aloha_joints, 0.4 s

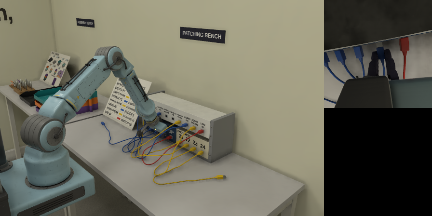R joints -17 55 -9 97 7 -1 8, 686 107 797, 50 0 -87, 0 -100 0, 14. Torso joints 513. Base. Camera -251 -969 1446, 62 71 -33, 75 -66 0
[-0.301, 0.956, -0.150, 1.694, 0.122, -0.014, 0.134, 0.19, 0.513, 0.000, 0.000, 0.000]

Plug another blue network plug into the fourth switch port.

[-0.294, 0.988, -0.152, 1.617, 0.109, 0.039, 0.119, 0.11, 0.513, 0.000, 0.000, 0.000]
